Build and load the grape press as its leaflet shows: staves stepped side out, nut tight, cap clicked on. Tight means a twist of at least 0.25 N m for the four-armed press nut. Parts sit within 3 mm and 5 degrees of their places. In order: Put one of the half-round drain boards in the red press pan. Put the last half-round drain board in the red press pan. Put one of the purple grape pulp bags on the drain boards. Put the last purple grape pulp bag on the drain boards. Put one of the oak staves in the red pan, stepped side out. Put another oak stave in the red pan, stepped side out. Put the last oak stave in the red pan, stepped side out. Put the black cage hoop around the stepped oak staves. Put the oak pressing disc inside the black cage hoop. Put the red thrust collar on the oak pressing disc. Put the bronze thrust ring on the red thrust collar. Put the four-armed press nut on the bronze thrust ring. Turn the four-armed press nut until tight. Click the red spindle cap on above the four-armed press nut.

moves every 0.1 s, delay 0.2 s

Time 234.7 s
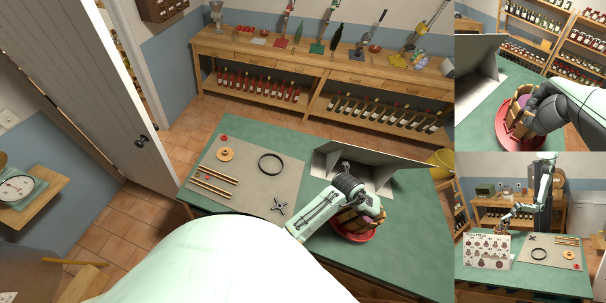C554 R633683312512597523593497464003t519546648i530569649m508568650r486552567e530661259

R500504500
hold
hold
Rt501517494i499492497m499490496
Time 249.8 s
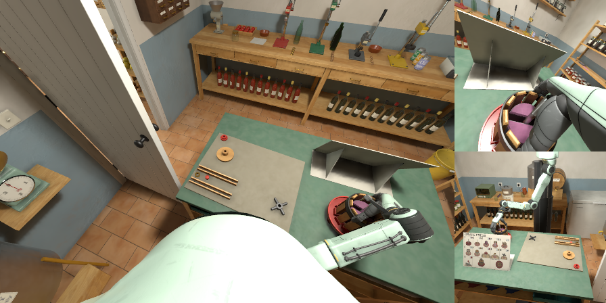C554 R646687307490598515583500556115t519479643i527634644m505634646r484628644e550654253

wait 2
R499501500t499508502i499490503m501493501r501498501
Rt500501500i500500501m500500501r500500501
Rt500499500i500501500m500501500r500501500
R500500500t500499499m500500499r500501499
Rt500499499i500499499m500500499
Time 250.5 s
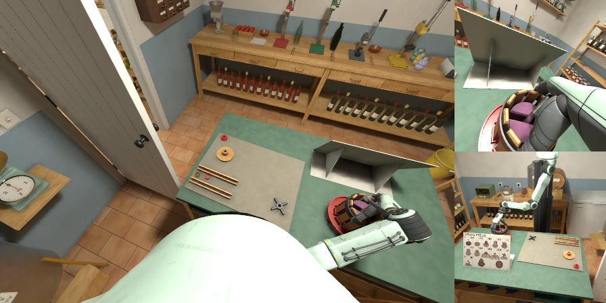C554 R646688307490598515583500556115t520478642i528636644m505635646r483629645e550654254

Rt499499499i500500499m500501499r500501499
Rt505495497i500504496m500505496r500505497
Rt501493495i500508494m500507494r500508494
Ri500506495r501508494
R500500500t497498498i500502499r500508494
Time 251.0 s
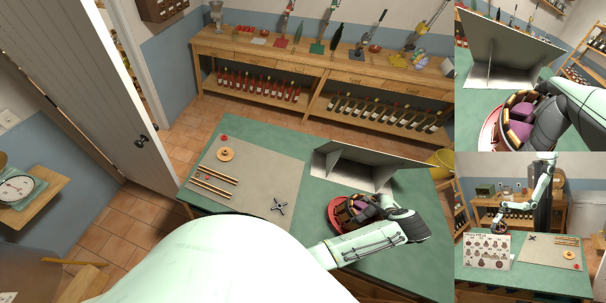C554 R646688307490598515583500556115t520475641i528637642m505637644r483631643e550654253

hold
hold
R500496500
R500489500m500499500
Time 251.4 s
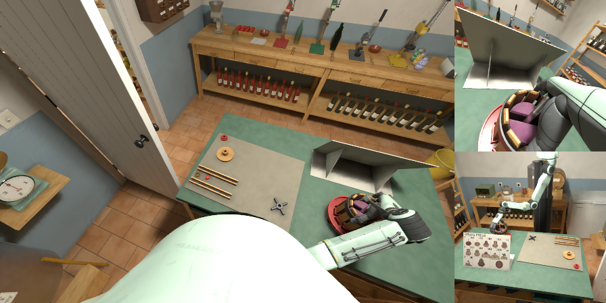C554 R646688307490598515583500556115t520471638i528642638m505643639r484642635e550654253

R500481500
R499475500
R500474500
R500480500
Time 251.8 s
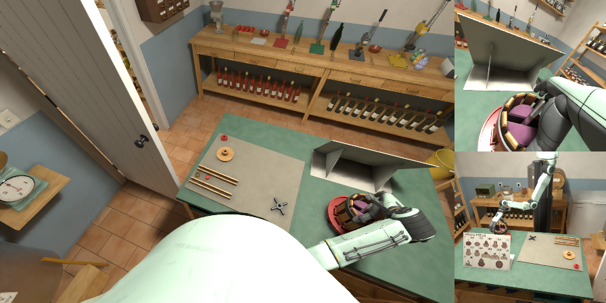C554 R646684307490598515583500556115t519470637i528642638m505642639r483642635e551653254

R500488500
hold
hold
hold
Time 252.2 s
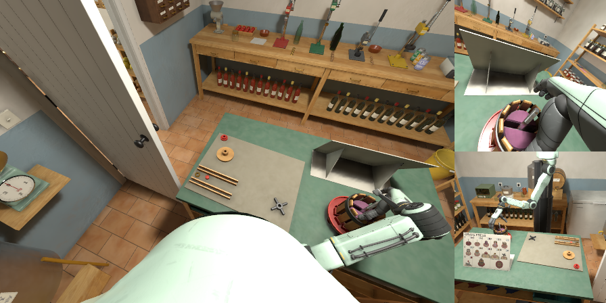C554 R646675307491598515583500556115t519470637i528642638m505642639r483642635e553652254

Ri500499501
Rt500503503i501495504m501498502r500490503
Rt502508507i502489508m502492506r500451503
Rt500514509i503488508m502487509r502416475
Rt501514507i502486507m502487508r503424447
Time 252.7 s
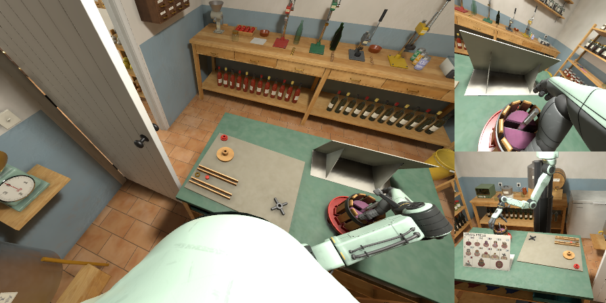C554 R646675307490598515583500556115t519472639i528639641m506641640r483635637e553652254

Rt499509503i501492503m501491505r505462449
Rt500504501r502491471
Rr500498490
Ri500501500r500499495
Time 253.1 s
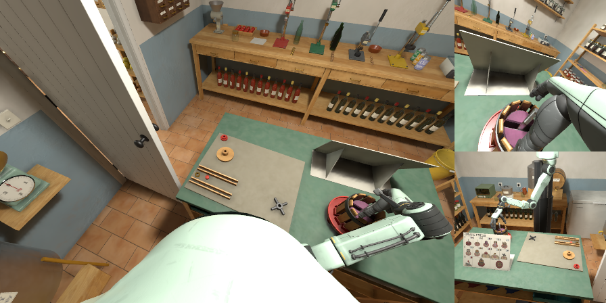C554 R646675307490598515583500556115t520487647i531625649m508627649r486550587e553652254

hold
hold
hold
hold
hold
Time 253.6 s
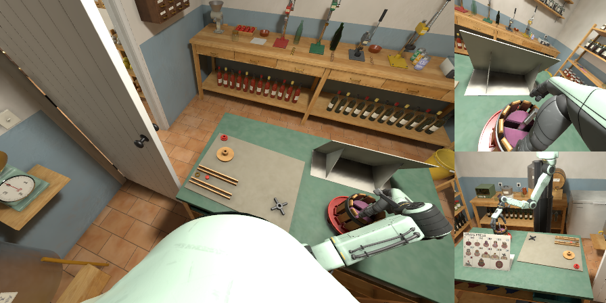C554 R646675307490598515583500556115t520487647i531626649m508626650r486548580e553652254

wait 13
R495494506500499500500t500508501i500495501m500498500
R489487514499497499500t500511501i500491501m500494500
R480479524497495498500t500513501i500489500m500491500
R472474533497493498500t500511500i500490500m500489500
R463476539497492498500t500511500i500490500m500489500
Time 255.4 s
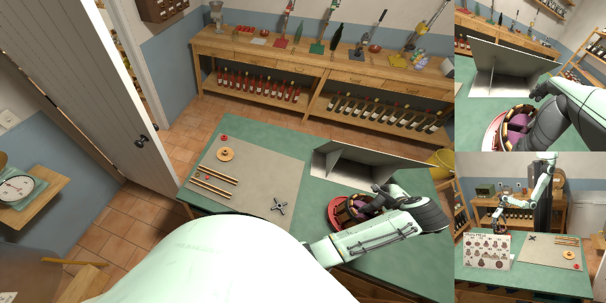C554 R643671311491599513581500559105t520496648i531618650m508622650r486548580e553651256

R455482541497492498500t499511500i500490500m500489500
R449493539497493498500t500511500i500490500m500490500
R446503536498493499500t500511500i500490500m500490500
R445511533499494500500t500510500i500489500m500489500
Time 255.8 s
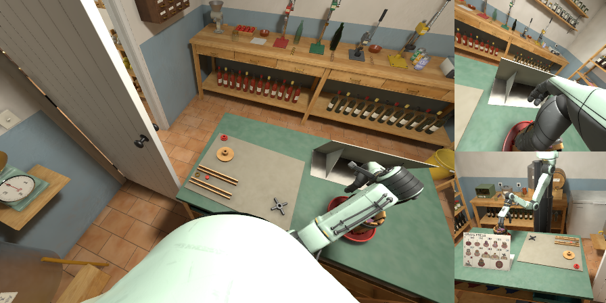C554 R626662328494600508574499567077t519510648i530604650m508607650r486548580e549652263

R445516531500495500500t500502500i500495500m500489500
R445520529500495500500t500502500i500495500m500495500
R445522528500495500500t500502500i500497500m500496500
R445522527500495500500t500504500r500500499
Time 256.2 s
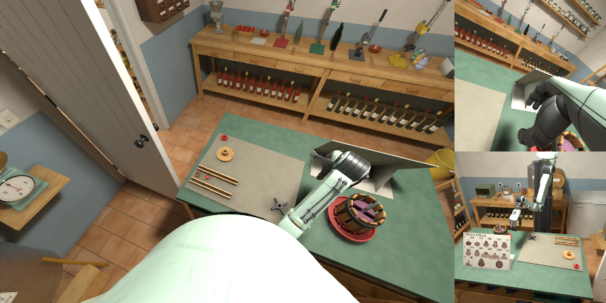C554 R602667342495600506568499573056t520519648i530594650m508594650r486548580e535657267

R445522528500495500500t500499500m500499500r501500500
R446521529500495500500t500501500i500499500m500499500
R446520529500495500500t501510499i500494499m500495499r500500498
R445519530500495500500t500501500i500499500m501499500r499500500
